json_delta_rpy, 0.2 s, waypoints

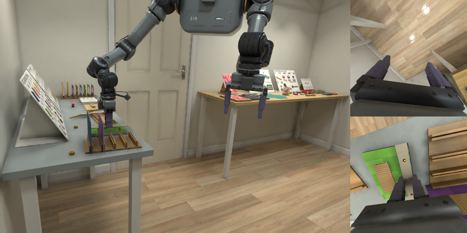R 421 -362 53, 0 0 -100, 74 67 0, 23. L 565 234 227, 0 0 -100, 0 100 0, 94. Base. Camera 1318 238 397, -92 -28 -27, -31 95 6

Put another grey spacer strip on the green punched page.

{"right": {"position": {"x": -0.2, "y": 1.0, "z": -10.0}, "rotation": {"roll": 0.0, "pitch": -0.1, "yaw": 0.5}, "grip": 0.00}, "left": {"position": {"x": 0.0, "y": -0.1, "z": -0.1}}, "base": {"forward": 0.0, "left": 0.1, "turn_left": 0.0}}
